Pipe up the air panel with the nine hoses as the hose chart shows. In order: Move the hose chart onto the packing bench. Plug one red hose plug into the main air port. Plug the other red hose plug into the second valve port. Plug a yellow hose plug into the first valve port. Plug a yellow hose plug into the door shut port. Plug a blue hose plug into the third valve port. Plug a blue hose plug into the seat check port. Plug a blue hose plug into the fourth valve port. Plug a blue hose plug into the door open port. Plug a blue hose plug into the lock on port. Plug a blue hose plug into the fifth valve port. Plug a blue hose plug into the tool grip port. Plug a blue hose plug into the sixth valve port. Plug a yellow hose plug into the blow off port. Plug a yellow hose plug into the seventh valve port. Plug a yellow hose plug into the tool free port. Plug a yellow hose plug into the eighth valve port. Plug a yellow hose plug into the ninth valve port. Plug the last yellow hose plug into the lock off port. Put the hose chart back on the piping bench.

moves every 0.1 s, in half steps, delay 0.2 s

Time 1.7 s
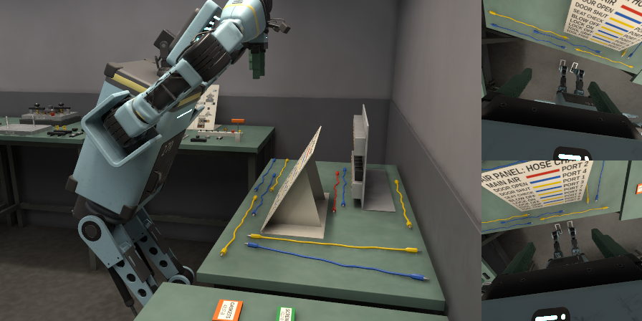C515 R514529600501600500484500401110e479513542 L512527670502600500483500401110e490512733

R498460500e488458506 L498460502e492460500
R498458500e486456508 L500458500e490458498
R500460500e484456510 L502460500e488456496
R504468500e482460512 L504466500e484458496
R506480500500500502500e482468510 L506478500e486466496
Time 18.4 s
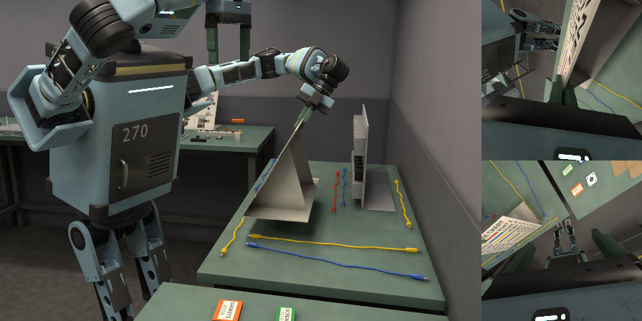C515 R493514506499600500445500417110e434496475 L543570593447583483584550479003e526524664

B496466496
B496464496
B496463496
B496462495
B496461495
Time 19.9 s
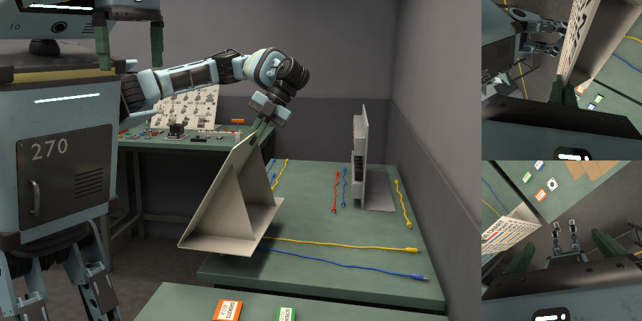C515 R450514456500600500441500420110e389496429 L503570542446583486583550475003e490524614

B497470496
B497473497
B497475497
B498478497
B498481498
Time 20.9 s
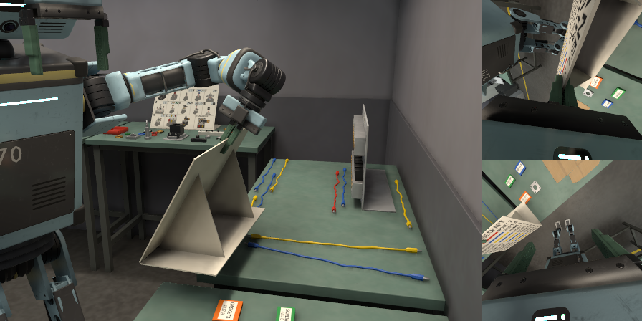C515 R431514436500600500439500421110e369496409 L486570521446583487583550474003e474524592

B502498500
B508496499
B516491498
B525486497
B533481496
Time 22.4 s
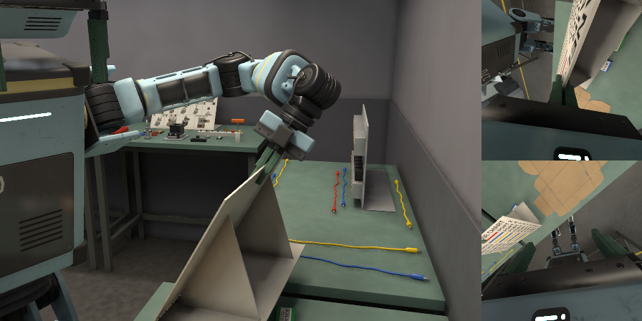C515 R449514374500600500435500424110e384496353 L508570455445583489581550470003e497524531

B552470494
B547473494
B542476495
B535480496
B527484497
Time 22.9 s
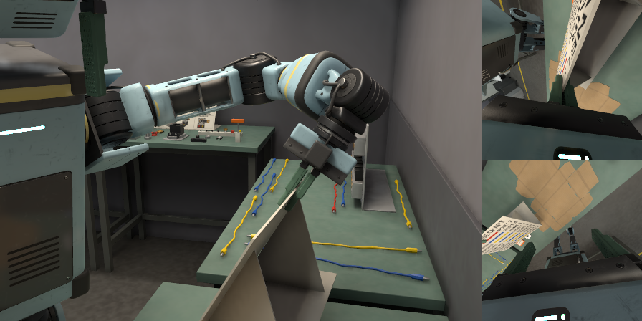C515 R458514341500600501434500425110e393496321 L519570421445583491580550468003e510524496

B520489498
B512493499
hold
hold
hold
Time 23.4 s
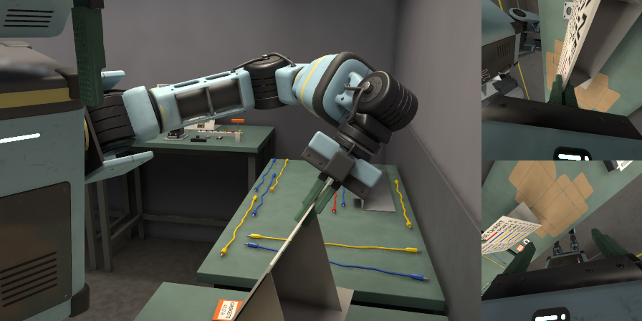C515 R462514328500600501433500426110e397496306 L523570407445583491580550467003e516524480

hold
hold
L538502509501498501500
L575506526501494501500
L596508535500488500500
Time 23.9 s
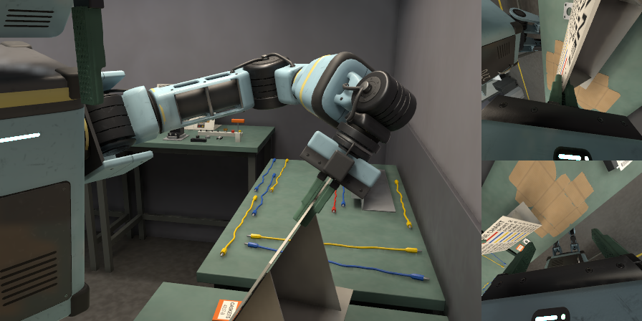C515 R461514329500600500433500426110e397496306 L524570408445583491580550467003e516524480

L602510535500484500500
L606516534500484500500
L600528531500484500500
L584552527500488500500
L563572522501494501500
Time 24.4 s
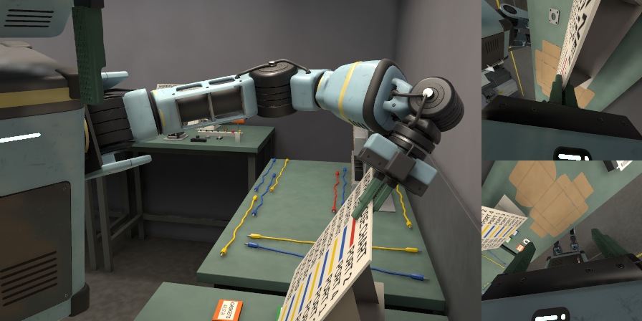C515 R461514329500600500433500426110e397496306 L548573416446583485583550476003e518526472

L535574514501498501500e507536454
L511566506e502526479
L501542501
L497524500
L499516499
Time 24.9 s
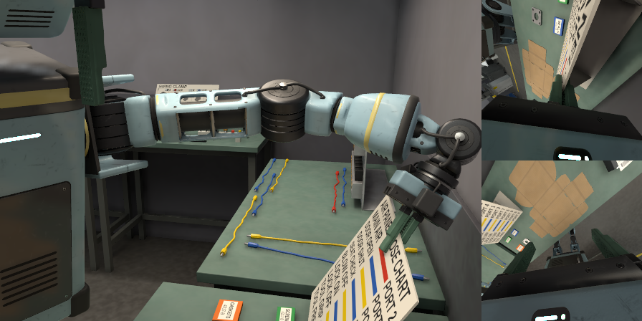C515 R462514329500600500433500426110e397496306 L562591421447583482584550480003e521535460

R500500500 L500514500
L500508500
hold
hold
hold
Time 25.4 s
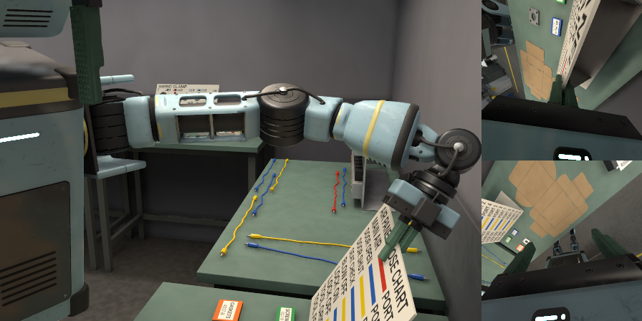C515 R461514329500600500433500426110e397496306 L562594421447583482584550481003e521537459

L500504500500500500537
L500500500
L506490497
L511476498
L514468495
L517468495
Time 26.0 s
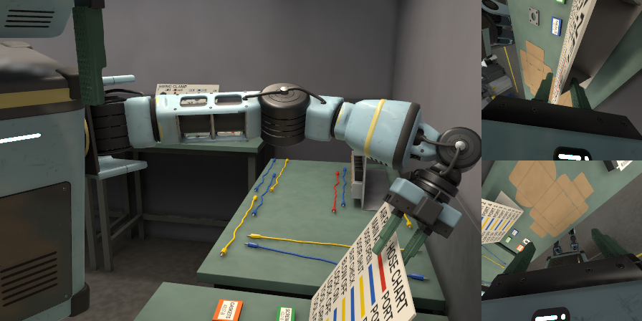C515 R462514329500600500433500426110e397496306 L563592420447583482584550481040e521537459

L516474497
L511480498
L506488497
hold
hold
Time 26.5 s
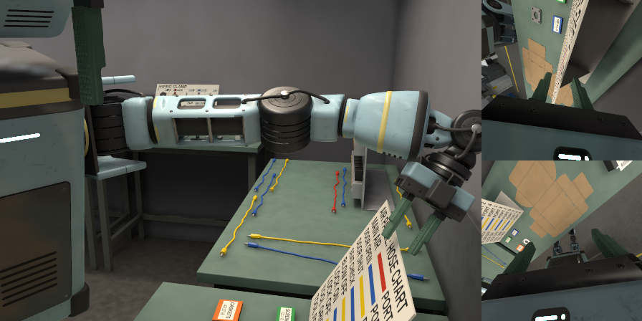C515 R461514329500600500433500426110e397496306 L567585419447583482584550480040e521537448

hold
hold
hold
L500500503
hold
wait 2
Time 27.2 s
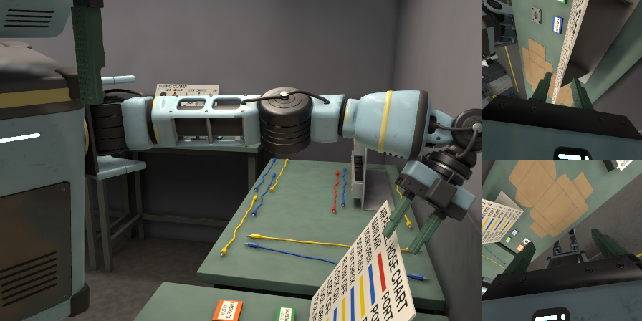C515 R461514329500600500433500426110e397496306 L567585420447583482584550480040e521538447

L489496497500500500494
L476490492
L471486491500502500500
L469488493
L469488493500504500500
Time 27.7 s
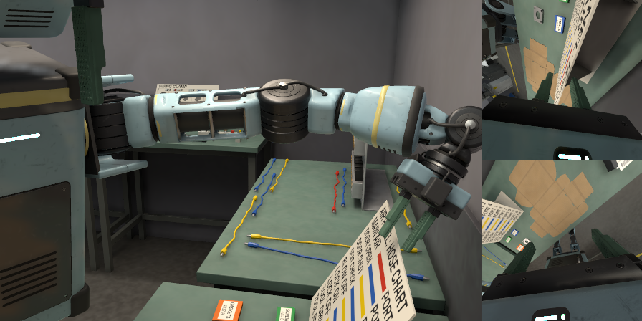C515 R461514329500600500433500426110e397496306 L564584419447583483584550480034e521534454

L461484492506530497500
L449478495513562496500
L444476494516580491500e495460483
L446476494512584484500
L442474490505580479500
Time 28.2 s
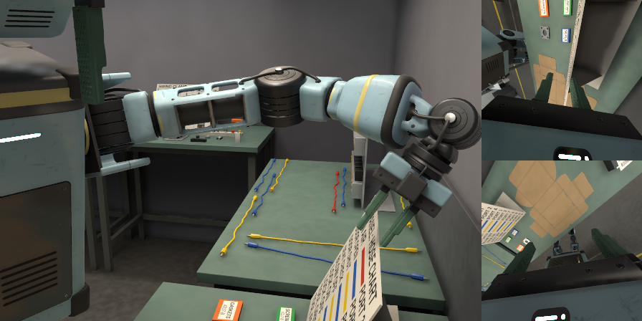C515 R461514329500600500433500426110e397496306 L552580417447585504576550458034e520528461

L437474487498572477500
L430470479493572474500
L425466474486574472500
L425466468479574473500e484472539
L435472470476572476500e485480540
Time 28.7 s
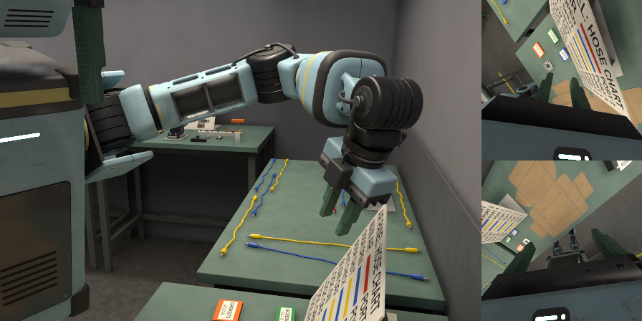C515 R461514329500600500433500426110e397496306 L535572413484593532539536415034e517518466

L445476472471572480500e486494545
L448480472467570484500e487508555
L441472470468556488500
L421472469479532495500
L429472472487512501500
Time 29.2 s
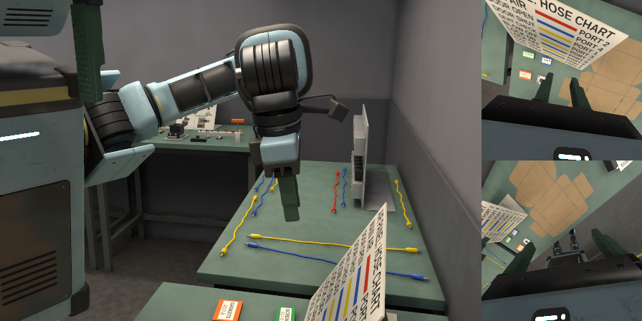C515 R461514329500600500433500426110e397495306 L518565405518598504481507402034e513515478

L463484485
hold
hold
hold
hold
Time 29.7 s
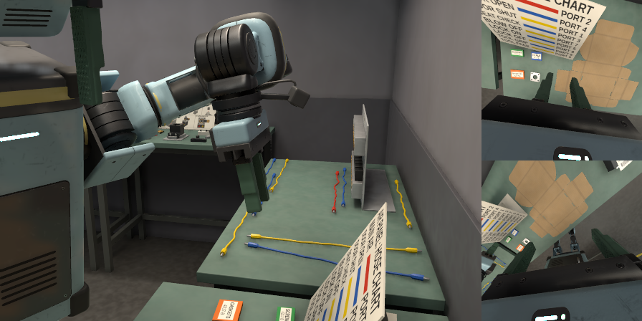C515 R461514329500600500433500426110e397495306 L507561401519598494471500404034e513513479

hold
L499500499
hold
hold
B499501500
B497502501
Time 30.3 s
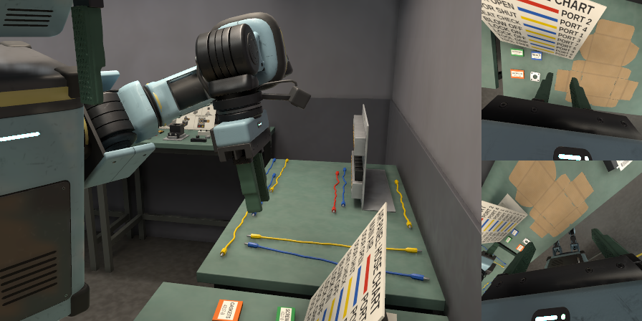C515 R461514329500600500433500426110e397495306 L507561401519598495472500404034e513513479

L500500500 B494505502
B489510503
B484514504
B480517505
B477521507
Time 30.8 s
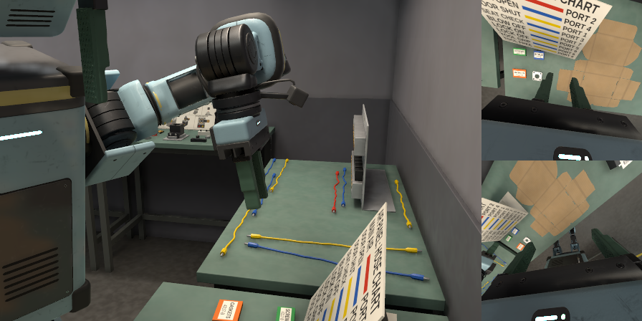C515 R461514333500600501433500425110e397495309 L507561406519598495472500404034e512513483

B473524508
B469527509
B466530509
L498498504 B463532510
B461534511
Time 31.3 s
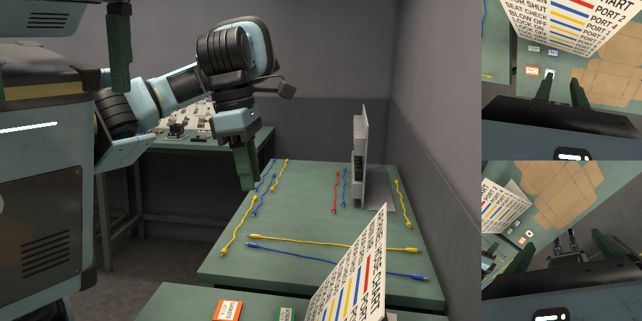C515 R461514354499600501436500423110e397495327 L505561428519598495475500403034e508513504

B459536512
B458537512
B457537512
B456538512
B456538512
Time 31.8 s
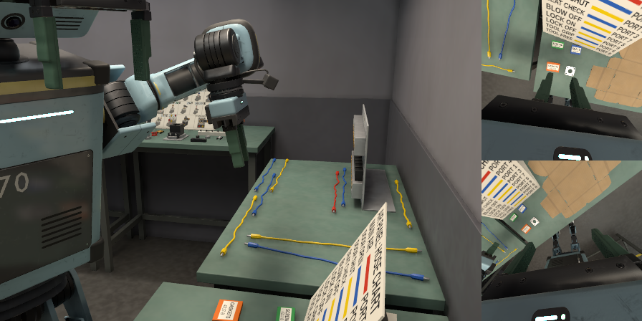C515 R460514386500600500439500421110e397495355 L500561462519598496479500402034e500513536

B457538512
B458537512
B460535512
B461534511
B463532510
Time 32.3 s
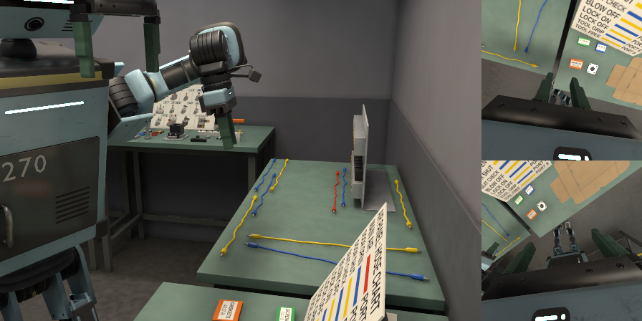C515 R457514420500600500443500418110e396495387 L494561498519598497484500401034e491513572

B466529510
B470526509
B474524508
B477521506
B481517505
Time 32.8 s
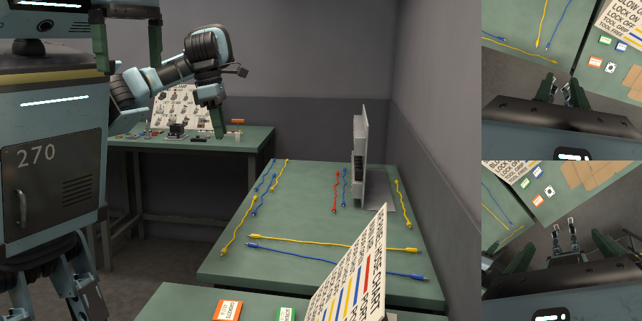C515 R453514447500600500446500416110e394495412 L487561526519598497487500401034e481513601

B485513504
B489509503
B494505502
hold
B500502500
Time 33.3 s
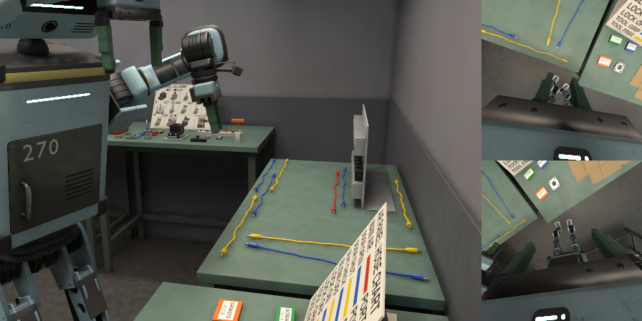C515 R451514459500600500447500415110e392495425 L484561539519598498489500401034e476513615

B501503501
B501505501
B501507502
B500509502
B501510502
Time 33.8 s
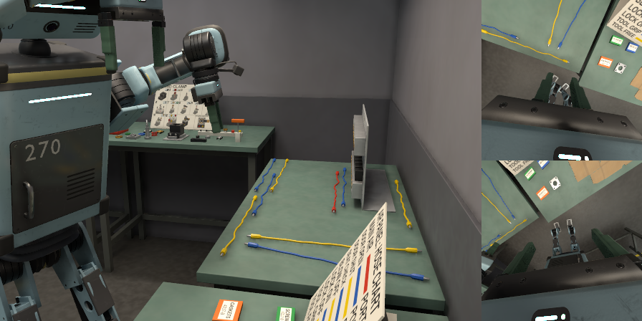C515 R453514460500600500447500415110e393495426 L485561540519598498489500401034e476513617

B501511503
B502513503
B502515504
B502517504
B502519504
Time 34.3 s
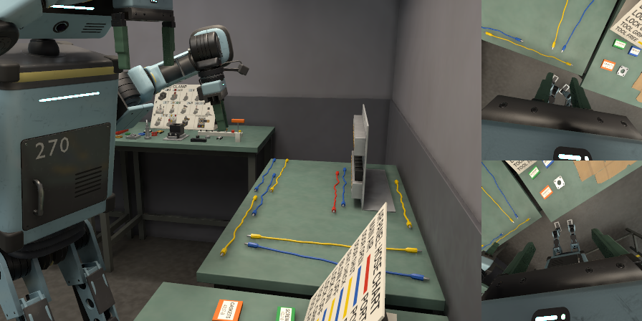C515 R457514466500600500448500414110e398495431 L488561546519598498490500400034e479513623

B503520505
B503521505
B503523506
B503525506
B504526506
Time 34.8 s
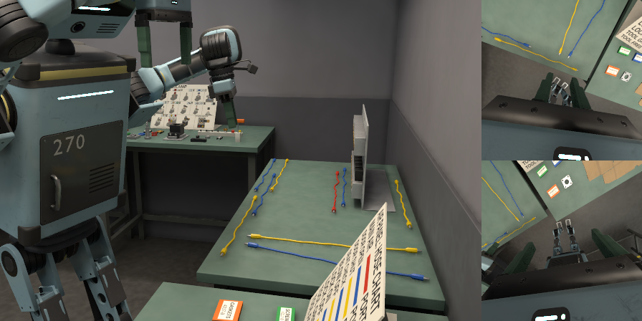C515 R465514476500600500450500414110e406495439 L495561556519598499492500400034e484513632

B504527506
B504528507
B503529507
B504531508
B504532508
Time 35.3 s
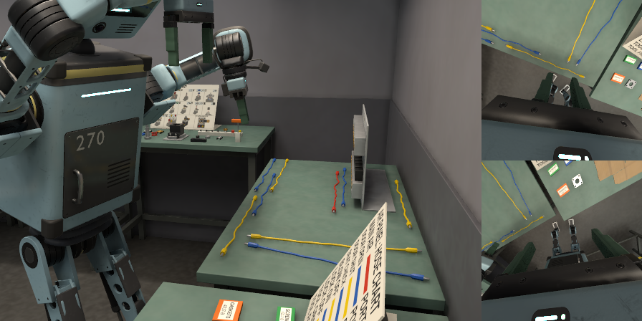C515 R476514490500600500452500412110e417495451 L504561571519598499495500400034e491513646

B504534508
B504534508
B505535508
B505536509
B505537509
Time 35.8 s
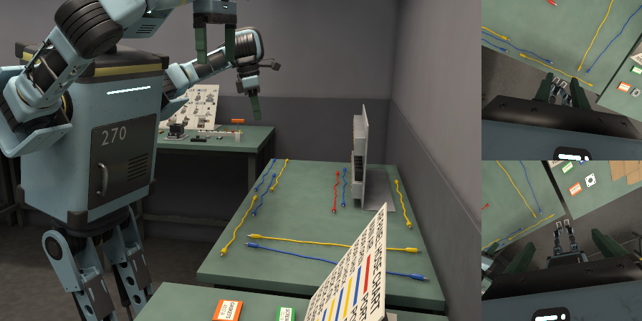C515 R488514507499600500455500411110e430495467 L514561589519598500498500400034e498513664

B505538509
B505538509
B505539510
B505540510
B505540509
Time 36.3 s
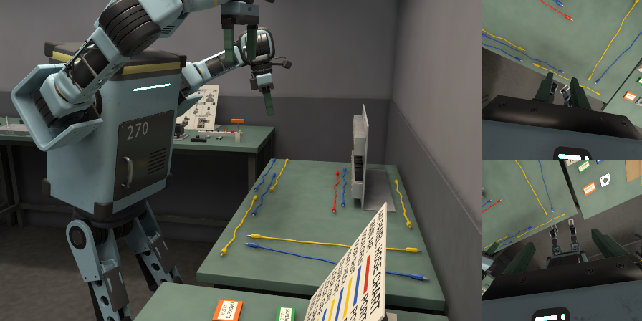C515 R502514527499600500458500409110e445495484 L524561610519598500501500400034e506513684

B505540509
B505541510
B505541510
B505541510
B505541510
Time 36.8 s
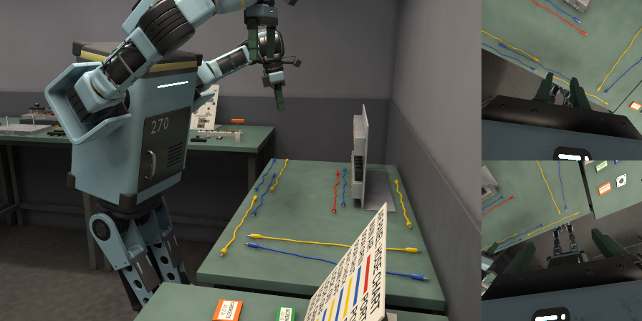C515 R516514549500600500461500408110e460495504 L535561633519598501505500400034e514513706

B505542510
B505542510
B506541510
B506540510
B505541510
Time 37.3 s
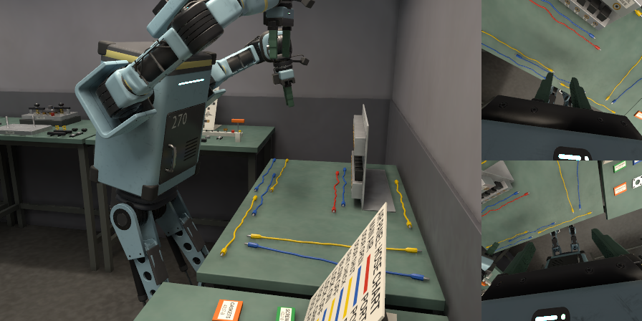C515 R529514573499600500464500407110e475495526 L545561657519598502508500400034e521513729

B505541510
B505540510
B505539510
B505539509
B505539509
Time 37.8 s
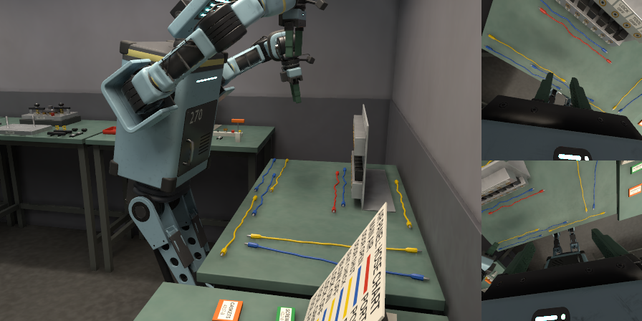C515 R541514596499600500468500405110e489495547 L554561680519598502512500401034e528513751

B505538509
B505537509
B505536509
B504535508
B504534508
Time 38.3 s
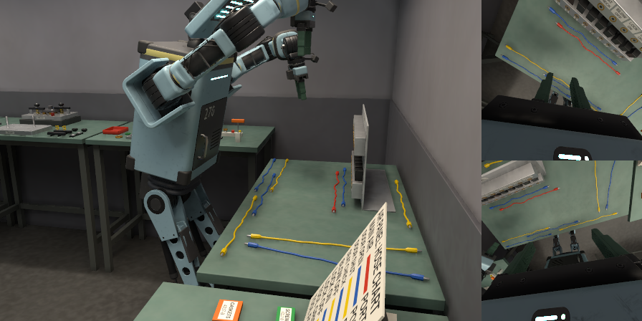C515 R552514618499600500471500404110e502495567 L562561703519598503516500401034e533513773

B504533508
B504532508
B504531507
B504530507
B504528507
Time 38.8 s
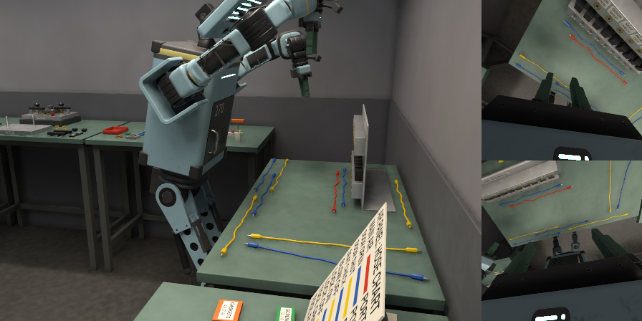C515 R560514637499600500474500403110e512495586 L568561723519598504519500402034e537513792

B504527507
B503526506
B503525506
B503523506
B503521505
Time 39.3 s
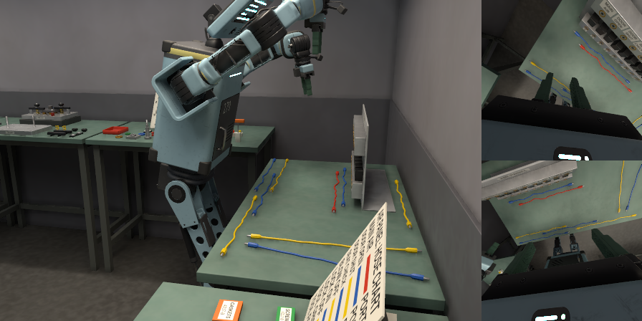C515 R567514653499600500477500403110e520495601 L572561739519598504521500402034e540513808

B503520505
B502518504
B502517504
B502515504
B502513503
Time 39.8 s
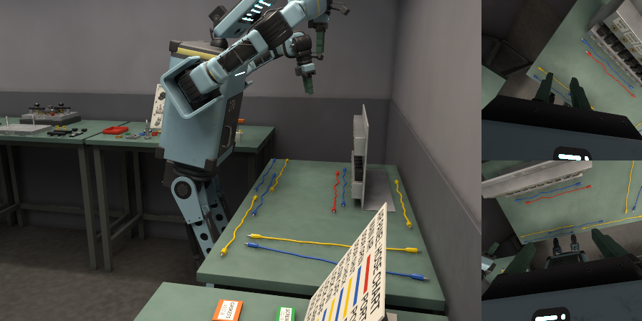C515 R571514664499600500478500402110e526495613 L575561750519598504523500403034e542513821

B502511503
B501510502
B501509502
B501507502
B501505501
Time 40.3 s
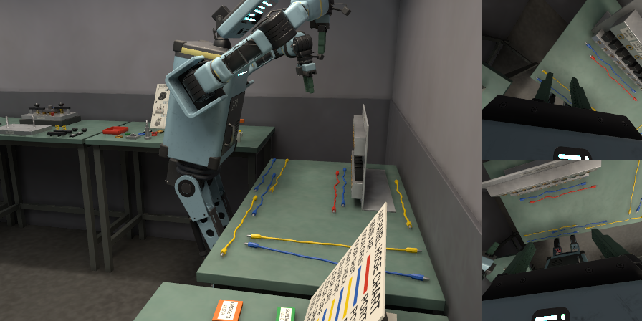C515 R574514673499600500479500402110e529495620 L577561758519598505524500403034e543513828

hold
hold
hold
hold
hold
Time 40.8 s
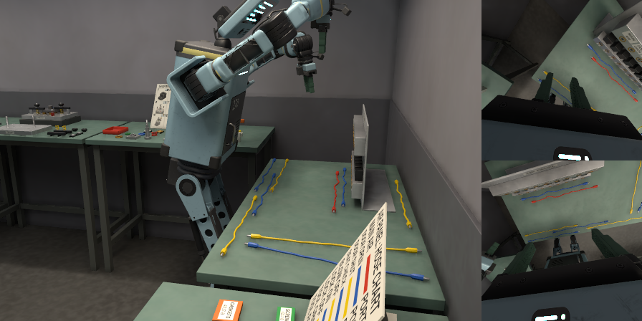C515 R575514674499600500480500402110e531495622 L578561760519598505524500403034e543513830

hold
R500536482500500500460e488500470 L510530480500500500522
R498572460500504500460e479510439 L519562455500494500500
R498598441499520496460e479530421 L527584441503468495500
R501608434498540492470e477538419 L530588437504442489500
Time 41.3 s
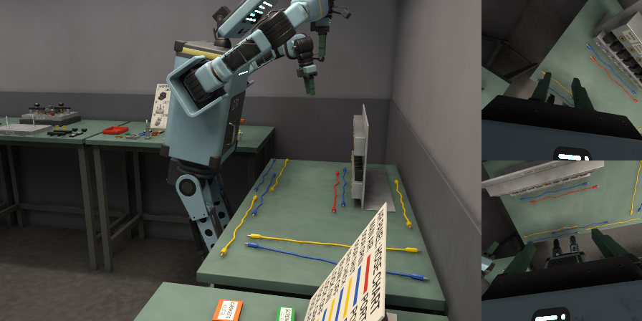C515 R575517674500600500480500402110e529495620 L578563759519598504524500403041e545513829

R501610436496560489500 L531596434504432489500
R499606439493570485500 L531602432504436491500
R497608437491570488500 L531606432505444493500
R496616433492564489500 L530606428505452493500
R498618431492554491500e486538460 L530606426505456493500e545554384
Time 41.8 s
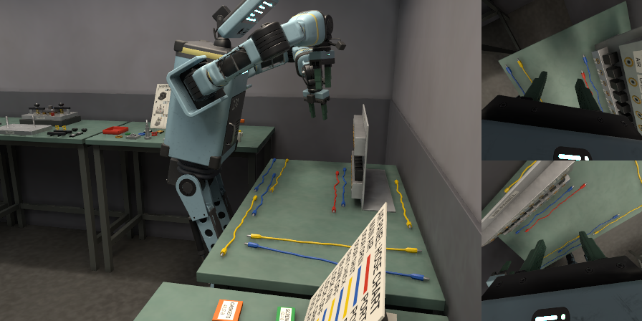C515 R575548655508599493437500423066e523504600 L587590740518596519569501428056e563515805

R496618431491548494500 L530606426505456495500e535562384
R494616432491546496500 L530604430505454495500e523574387
R494616434491544496500 L532602436503456495500e511578396
R494616434491542496500 L534590456503470495500e502572422
R492618432491540498500 L534576477502484498500e498562449
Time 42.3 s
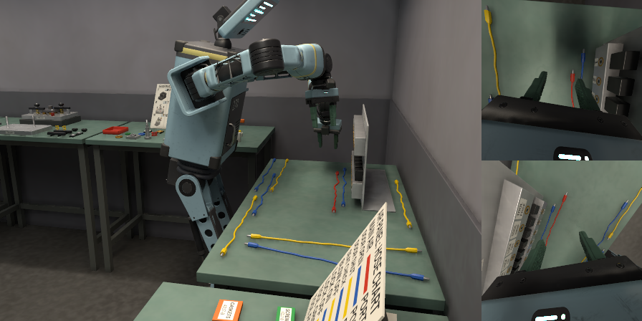C515 R574580637508598481407500462066e520515590 L595619721511594531593501463056e574532774

R492616432491540498500 L523544493
R494614432491542498500
R494616434490544500500
R498614439490546500500 L500500500
R511600457492534500500
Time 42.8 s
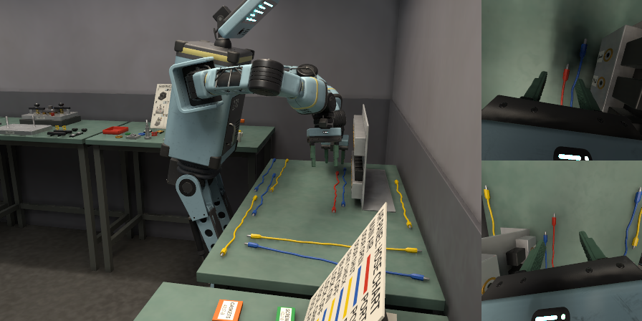C515 R572612618500596471400500501066e519530585 L600632716509594533596500474056e574544762

R524578477496518501500
R521544492498508500500
hold
hold
hold
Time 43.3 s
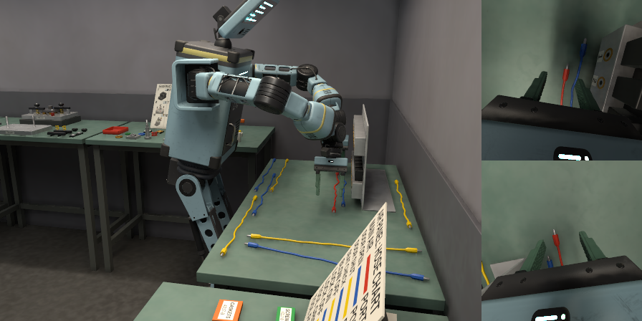C515 R576632610492594467403499523066e524543589 L601632716509594533596500474056e574544762

R502510500500500500490 L501510504500498500500
R504518501e508504509 L502520508500496500500
R502522502 L500524510
R502520502 L500522510500496500500
R502524502500502500500 L500524508
